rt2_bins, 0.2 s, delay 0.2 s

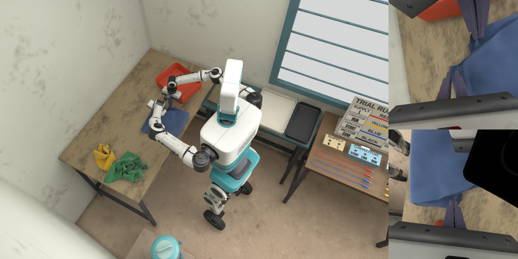R 617 -96 862, 8 13 -99, 96 26 12, 1. L 677 22 866, 49 -11 -87, -87 -18 -46, 12. Base. Camera -375 716 2596, 36 -38 -85, -77 -64 -4

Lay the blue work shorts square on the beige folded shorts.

0 123 129 143 130 123 126 170 115 135 142 129 135 130 169 128 128 128
